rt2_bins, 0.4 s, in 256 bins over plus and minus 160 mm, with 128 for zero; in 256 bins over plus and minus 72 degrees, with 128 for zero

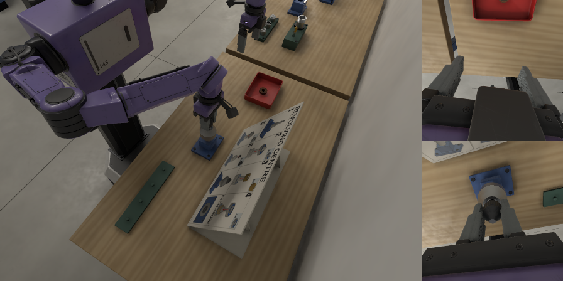R 515 10 147, 0 0 -100, 7 -100 0, 29. L 428 377 197, 0 0 -100, 0 -100 0, 94. Base. Camera 789 -373 809, -29 43 -85, 80 60 3

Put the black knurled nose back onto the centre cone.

0 127 128 126 128 128 82 254 128 128 128 128 128 128 0 128 128 128
